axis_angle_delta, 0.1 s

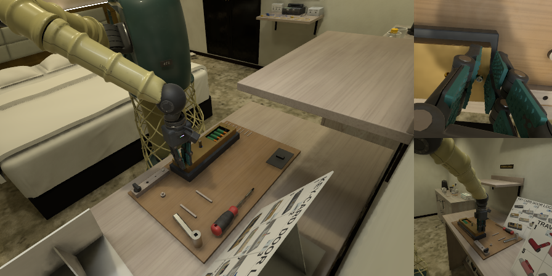R 717 -133 84, 0 0 -100, 19 -98 0, 16. Base. Camera 1304 -265 620, -74 29 -61, 42 90 -9

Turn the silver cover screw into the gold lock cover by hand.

position: -0.3 0.7 0.0; rotation: 0.01 0.00 1.00 26.8
base: 0.0 0.0 0.0
